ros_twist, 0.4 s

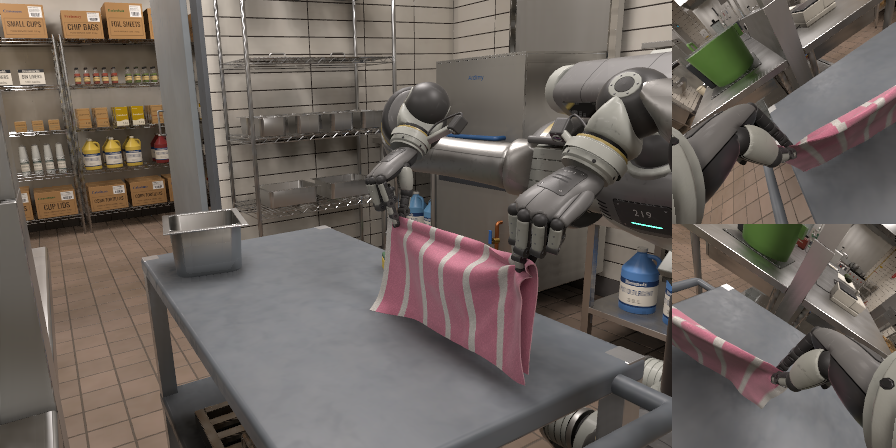R 613 -198 1008, 0 21 -98, 100 -2 0, 0, tips 13 31 105, 14 42 105, 5 38 53, -9 36 47, -18 35 43. L 618 57 1008, 0 -21 -98, -100 2 0, 0, tips 13 -32 105, 14 -44 106, 5 -38 53, -8 -36 47, -18 -35 42. Camera 1069 449 1201, -46 -85 -24, -87 48 -4

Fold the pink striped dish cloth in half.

right_twist: {linear: {x: -0.005, y: -0.001, z: 0.026}, angular: {x: 0.00, y: 0.00, z: 0.00}}
right_gripper: {position: 0.000}
right_thumb: {thumb_x: 0.000, thumb_y: 0.000, thumb_z: 0.000}
right_index: {index_x: 0.000, index_y: 0.000, index_z: 0.000}
right_middle: {middle_x: 0.000, middle_y: 0.000, middle_z: 0.000}
right_ring: {ring_x: 0.000, ring_y: 0.000, ring_z: 0.000}
right_little: {little_x: 0.000, little_y: 0.000, little_z: 0.000}
left_twist: {linear: {x: -0.005, y: -0.002, z: 0.025}, angular: {x: 0.00, y: 0.00, z: 0.00}}
left_gripper: {position: 0.000}
left_thumb: {thumb_x: 0.000, thumb_y: 0.000, thumb_z: 0.000}
left_index: {index_x: 0.000, index_y: 0.000, index_z: 0.000}
left_middle: {middle_x: 0.000, middle_y: 0.000, middle_z: 0.000}
left_ring: {ring_x: 0.000, ring_y: 0.000, ring_z: 0.000}
left_little: {little_x: 0.000, little_y: 0.000, little_z: 0.000}
